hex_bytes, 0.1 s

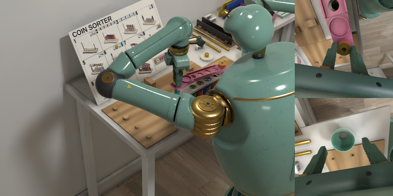R 423 1158 1719, 0 100 0, 65 0 -76, 75. L 100 1059 1357, 0 100 0, 22 0 -97, 27. Base. Camera 1241, 0 64 76, 100 0 0

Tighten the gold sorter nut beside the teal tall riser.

80080080080080080051D80080080080080080098A800800800
